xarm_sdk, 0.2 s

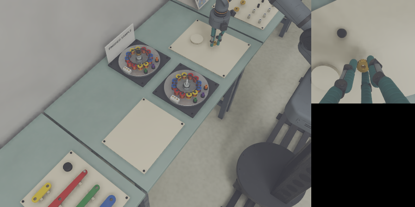R 635 -160 895, 0 0 -100, -93 -37 0, 26. Base. Camera 176 924 2035, 35 -42 -84, -79 -61 -2
arm.set_servo_cartesian([634.7, -160.4, 895.0, 179.9, -0.2, -68.4])
arm.set_gripper_position(174)
base.move(0.0, 0.0, 0.0)

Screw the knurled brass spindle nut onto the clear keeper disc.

arm.set_servo_cartesian([629.3, -115.4, 910.2, 179.4, 0.1, -60.0])
arm.set_gripper_position(115)
